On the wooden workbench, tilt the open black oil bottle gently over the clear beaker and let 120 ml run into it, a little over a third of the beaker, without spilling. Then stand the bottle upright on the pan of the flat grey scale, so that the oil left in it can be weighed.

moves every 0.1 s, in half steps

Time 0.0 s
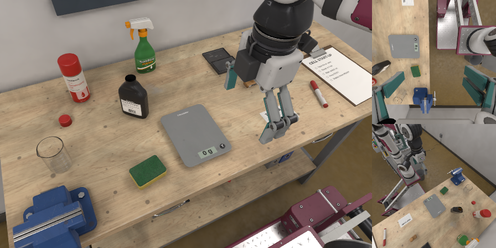C552 R532590330500600501545501411120e595536269

R502498500
R501498504500504500500
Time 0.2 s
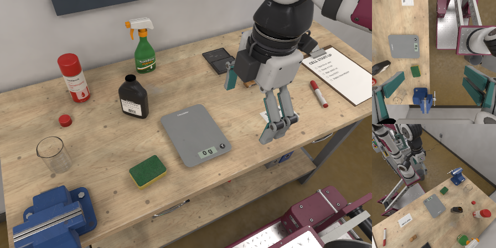C552 R532590330501600501545501411120e595536269

R497498509500510500500
R492500513500516502500
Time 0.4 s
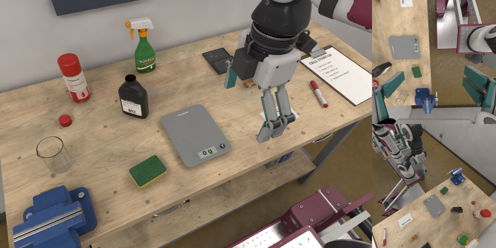C552 R531590331500600501541501409120e594535269

R489502518500524502500
R484506527500534502500
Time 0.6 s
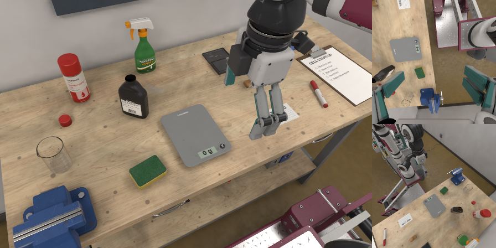C552 R530591334500600501531501405120e592535270

R479512534501542504500
R476516540501548508500
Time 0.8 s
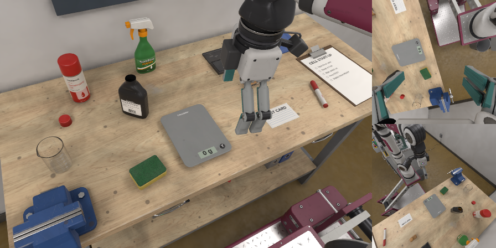C552 R527593338498600502514502401120e588535271

R476520542501552510500
R476522544501554510500
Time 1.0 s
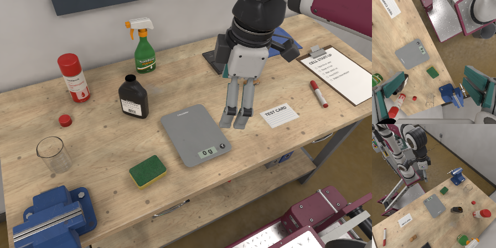C552 R524596343495600503493502400120e585535273

R476524544500554510500
R476526544498554512500
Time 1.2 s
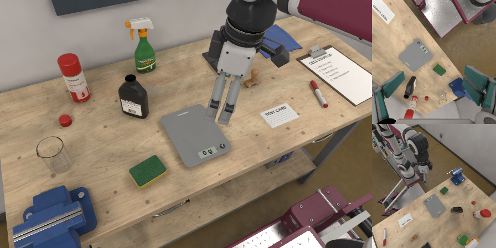C552 R521599348492600503473501404120e581535275

R476530544498554514500
R478532544498554514500
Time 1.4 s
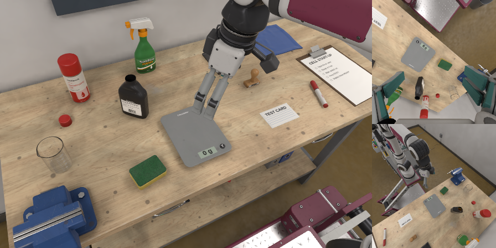C552 R519603353488599504453498412120e578535277

R478532544498552514500
R480532541496552517500
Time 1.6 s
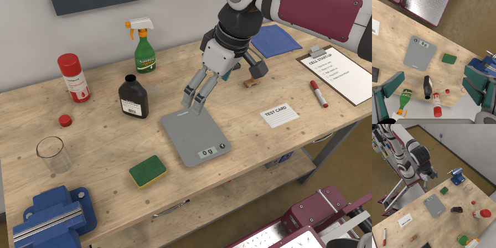C552 R516607358484598506436494423120e575536279

R482534539495552519500
R482536541493552519500
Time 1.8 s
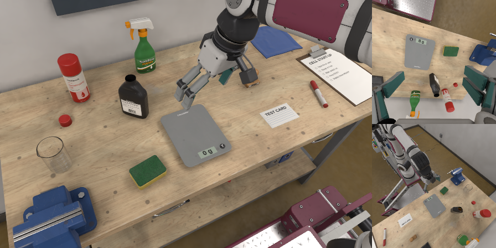C552 R515610361479598507426489434120e572536281

R480538541493550519500
R482538539491550522500
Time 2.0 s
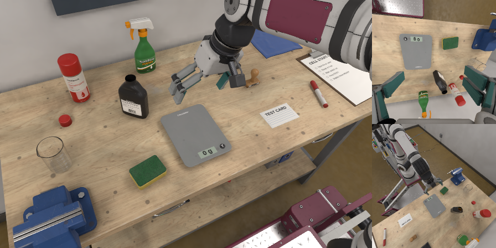C552 R512616367473596509413479455120e569537284

R484538539489550522500
R481538537489548522500
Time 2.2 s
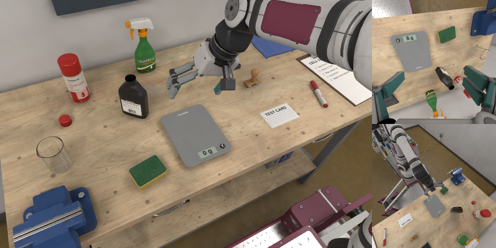C552 R510620371467594510408470473120e566538286

R479538535487548522500
R481538535485548524500
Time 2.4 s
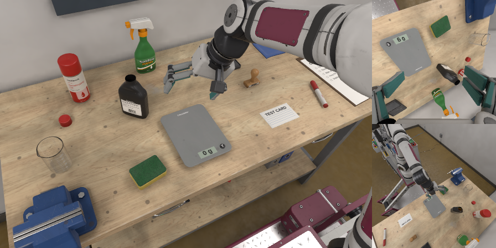C552 R508624374462592511408464488120e563539289

R483538533485546524500
R483538533484546527500
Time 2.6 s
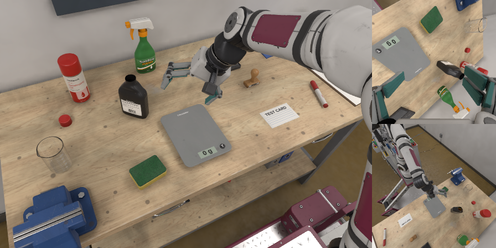C552 R505630378455588514412453511120e560541292

R478538530482546527500
R480538529480544527500
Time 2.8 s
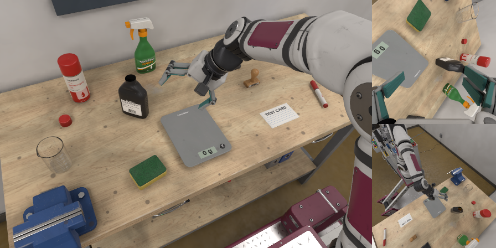C552 R503634382449585516421447530120e558542296

R482536525480542527500
R483536525478542530500
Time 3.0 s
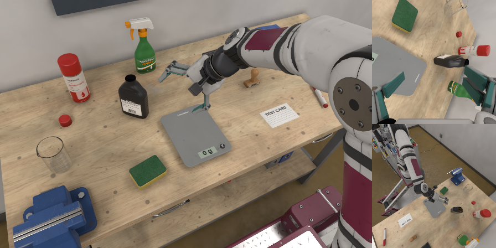C552 R501639385443580518433442547120e555544299

R482534525476540530500
R482532525474538532500
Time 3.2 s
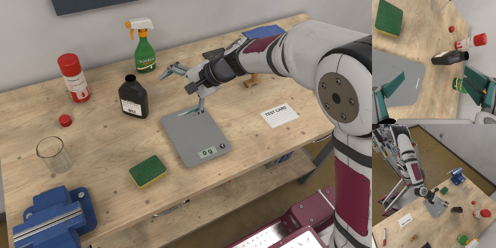C552 R498643388437575519448441562120e553546303

R483528523474536532500
R483524521473536532500
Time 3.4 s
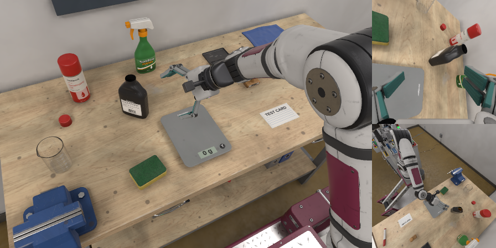C552 R496647390431569521465443574120e552549308

R483524519473534532500
R485524518471532533500
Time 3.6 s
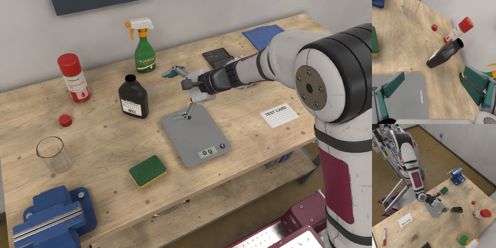C552 R494650392426563523482448584120e551551312

R483522519469530535500
R482520517467528535500
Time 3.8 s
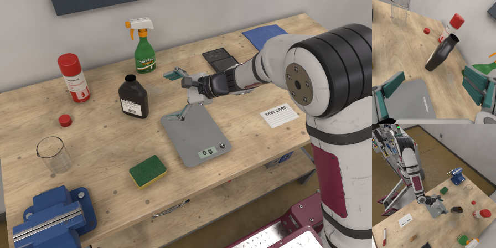C552 R492653394421556524498458591120e550554317

R480518515467528535500
R482512513467526535500
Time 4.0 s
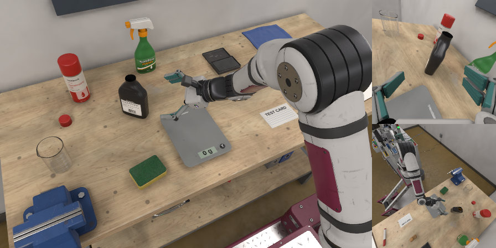C552 R489655396417549526513471595120e549557321

R483510509469522533500
R487506506472518530500
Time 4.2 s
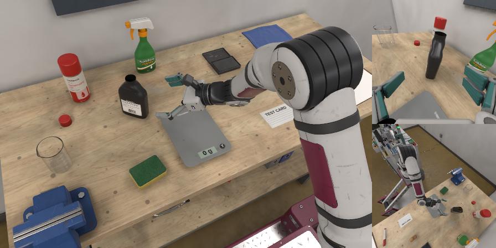C552 R487656397413541528523485596120e548560325

R488502504477512524500
R492500503484508517500
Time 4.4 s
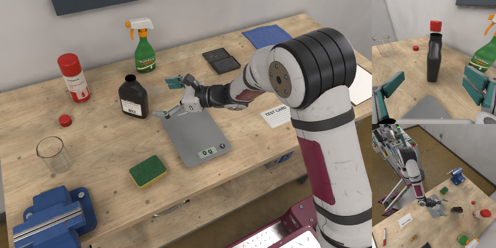C552 R486656398411537528528494596120e548563328

R494498501490506514500
R498498500493504509500
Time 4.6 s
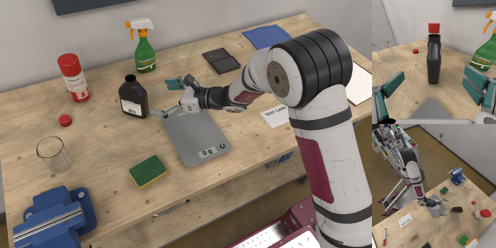C552 R485657398411534529530498595120e548564329

hold
hold
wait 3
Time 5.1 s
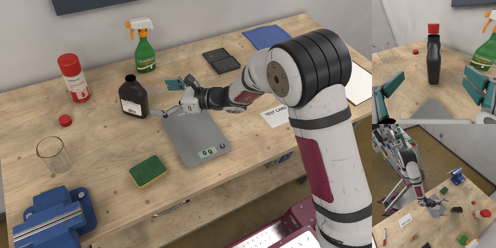C552 R485657398410533529531500595120e548564330

R502492498
hold
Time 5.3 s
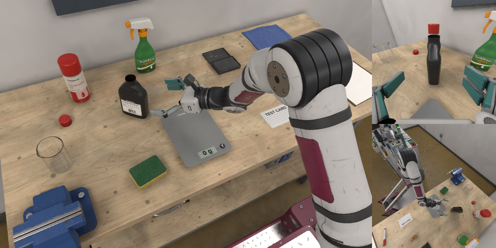C552 R485656398410533529531500595120e548564329

hold
hold
R496496501500500500490
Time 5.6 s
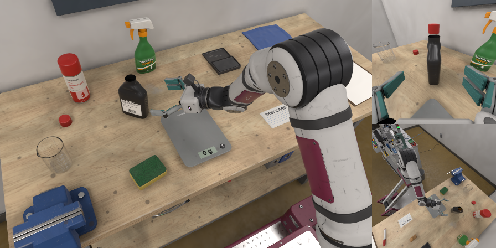C552 R485656398410533529531500595120e548564329

R490498501500500500482
R479504505
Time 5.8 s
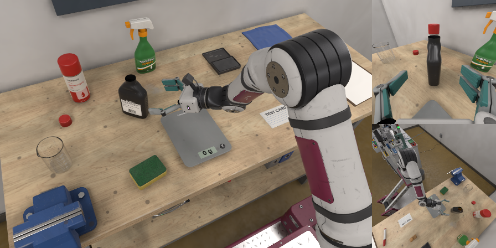C552 R484656398410533529530500595102e548564329

R469508511500500500491
R457512512
